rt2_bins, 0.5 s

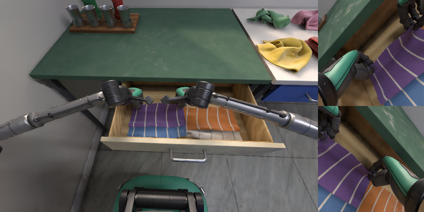R 498 -75 666, -7 0 -100, 98 18 -7, 0, tips 16 46 121, 21 56 125, 4 54 124, -13 52 122, -28 53 109. L 490 114 662, -10 -1 -100, -98 18 10, 0, tips 17 -47 121, 22 -59 125, 4 -55 124, -12 -54 122, -28 -55 109. Base. Camera 198 3 1152, 52 3 -85, 4 -100 -1

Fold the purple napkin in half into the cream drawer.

0 131 128 134 128 128 128 153 126 105 132 128 146 130 128 142 129 129 142 127 128 144 128 131 128 135 128 128 128 153 127 152 132 129 112 130 128 115 129 128 115 128 128 115 128 128 128 128
